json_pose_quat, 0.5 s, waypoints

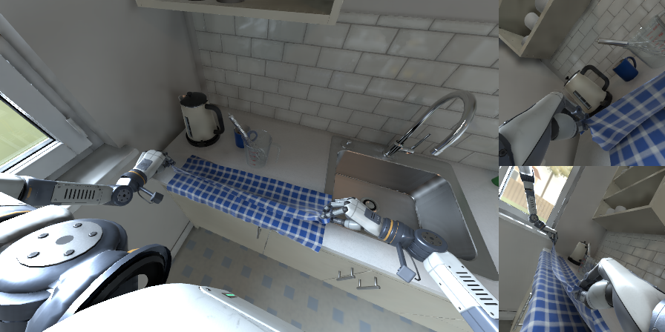R 383 -120 1015, 4 65 -76, 34 70 62, 0, tips 14 42 125, 22 50 126, 4 48 126, -12 47 122, -27 49 109. L 372 474 1018, 58 18 -80, -81 -1 -59, 0, tips 15 -47 124, 28 -50 126, 3 -49 126, -13 -47 122, -28 -49 109. Head 22 52. Camera 110 28 1526, 57 23 -79, 38 -93 0
{"right": {"position": [0.383, -0.120, 1.015], "rotation": [0.043, -0.170, -0.922, -0.346], "gripper": 0.000, "thumb": [0.014, 0.042, 0.125], "index": [0.022, 0.050, 0.126], "middle": [0.004, 0.048, 0.126], "ring": [-0.012, 0.047, 0.122], "little": [-0.027, 0.049, 0.109]}, "left": {"position": [0.372, 0.474, 1.018], "rotation": [0.278, -0.693, 0.647, -0.159], "gripper": 0.000, "thumb": [0.015, -0.047, 0.124], "index": [0.028, -0.050, 0.126], "middle": [0.003, -0.049, 0.126], "ring": [-0.013, -0.047, 0.122], "little": [-0.028, -0.049, 0.109]}, "head": [0.386, 0.909]}

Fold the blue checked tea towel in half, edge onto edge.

{"right": {"position": [0.379, -0.120, 1.010], "rotation": [0.042, -0.163, -0.923, -0.345], "thumb": [0.019, 0.069, 0.112], "index": [0.020, 0.034, 0.119], "middle": [0.005, 0.040, 0.121], "ring": [-0.012, 0.048, 0.122]}, "left": {"position": [0.367, 0.474, 1.012], "rotation": [0.272, -0.692, 0.650, -0.157], "thumb": [0.018, -0.070, 0.114], "index": [0.019, -0.036, 0.119], "middle": [0.005, -0.040, 0.121], "ring": [-0.013, -0.048, 0.122]}}
